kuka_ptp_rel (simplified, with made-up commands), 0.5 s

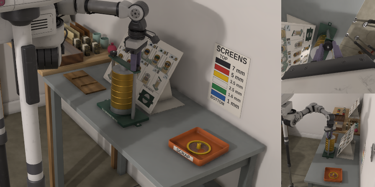R joints -67 98 83 122 79 92 4, 642 35 253, 0 0 -100, -86 -51 0, 29. Torso joints 684. Base. Camera -330 -1236 959, 55 70 -46, 80 -60 5

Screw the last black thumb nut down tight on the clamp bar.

PTP_REL {A1 0.39, A2 -3.92, A3 -2.44, A4 -0.02, A5 1.72, A6 3.88, A7 59.24}
GRIP(16.7)
SET_torso({t1 -1.0})
